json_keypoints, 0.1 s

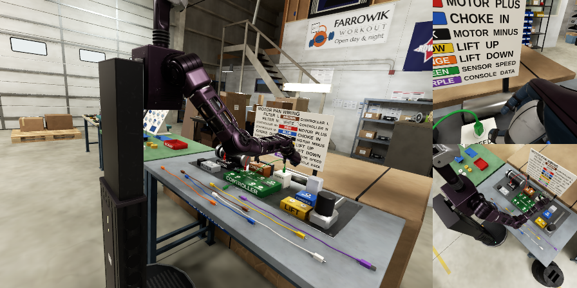R 614 -295 148, 37 51 -78, 82 -58 0, 15, tips 14 20 104, 13 59 106, 6 36 57, -8 35 50, -18 34 46. Base. Camera -330 -817 463, 63 74 -24, 77 -64 8
{"arm": {"points": [570.1, -356.5, 241.6, 599.8, -285.3, 148.1, 628.2, -305.4, 148.3], "thumb": [14.1, 20.2, 104.3], "index": [12.7, 58.8, 105.5], "middle": [5.6, 36.4, 57.0], "ring": [-8.5, 34.7, 50.1], "little": [-18.4, 34.0, 45.7]}, "base": [0.0, 0.0, 0.000]}

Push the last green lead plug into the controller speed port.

{"arm": {"points": [572.2, -354.8, 279.4, 586.9, -281.4, 184.0, 618.6, -296.1, 184.0], "thumb": [13.5, 20.3, 104.3], "index": [12.7, 59.3, 105.7], "middle": [5.6, 36.4, 62.0], "ring": [-8.5, 35.4, 52.9], "little": [-17.4, 32.0, 48.7]}, "base": [0.1, 0.0, 0.000]}
